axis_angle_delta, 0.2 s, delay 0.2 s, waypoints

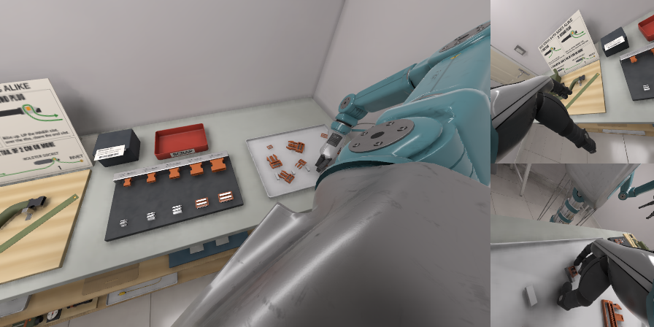R 159 -555 1, 0 0 -100, 1 100 0, 26, tips 16 18 106, 16 75 108, 6 43 74. L 462 226 227, 0 0 -100, -100 0 0, 96, tips 15 12 123, 21 -106 124, 4 -106 125. Base. Head -49 52. Camera 111 -57 526, 41 -47 -78, -75 -66 0

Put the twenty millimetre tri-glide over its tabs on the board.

right position: 0.0 0.0 0.5; rotation: 0.05 -0.52 0.85 0.4; gripper: 2.6; thumb: -0.1 0.0 0.0; index: 0.0 0.0 0.0; middle: 0.0 0.0 0.0
head: 0.2 0.0
